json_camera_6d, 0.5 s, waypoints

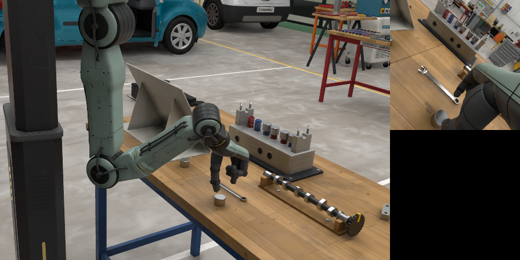R 90 155 1375, -6 93 36, 70 -22 68, 34, tips 20 19 149, 20 93 150, 8 52 89, -13 48 80. Base. Camera 1549, 7 -93 -35
{"arm": {"position": [0.090, 0.155, 1.375], "rotation": [-0.708, -0.292, 0.644, 0.704, -0.218, 0.675], "gripper": 0.034, "thumb": [0.020, 0.019, 0.149], "index": [0.020, 0.093, 0.150], "middle": [0.008, 0.052, 0.089], "ring": [-0.013, 0.048, 0.080]}, "base": [0.000, 0.000, 0.000]}

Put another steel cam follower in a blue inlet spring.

{"arm": {"position": [0.077, 0.198, 1.383], "rotation": [-0.702, -0.294, 0.649, 0.709, -0.204, 0.674], "gripper": 0.034, "thumb": [0.020, 0.019, 0.149], "index": [0.019, 0.093, 0.150], "middle": [0.008, 0.052, 0.089], "ring": [-0.013, 0.048, 0.080]}, "base": [0.001, 0.000, 0.000]}
